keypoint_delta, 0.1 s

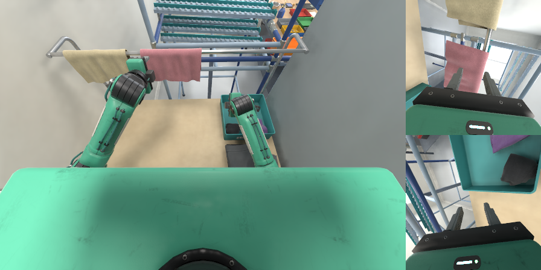R 150 576 491, -2 75 66, 2 66 -75, 51. L -219 352 495, -2 30 95, -1 -95 30, 50. Base. Head 0 62. Camera 831, 0 88 47, 100 0 0

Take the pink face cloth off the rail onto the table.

R476476491494476513494487524 L500503504501492500501494505 B500500500 E500500
